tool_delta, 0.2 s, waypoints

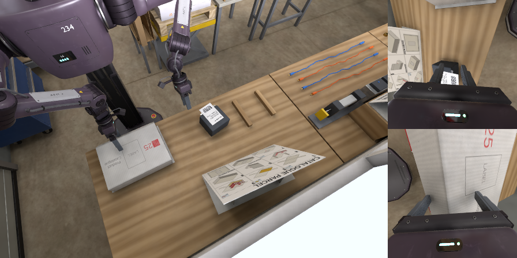R -368 842 307, 21 88 -43, 40 -48 -78, 110. L -30 753 465, 23 86 -45, -39 50 77, 41. Base. Camera 908, 0 91 41, 100 -1 0

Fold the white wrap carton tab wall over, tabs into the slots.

R500517507497501501500 L500499501500500500500 B500500500
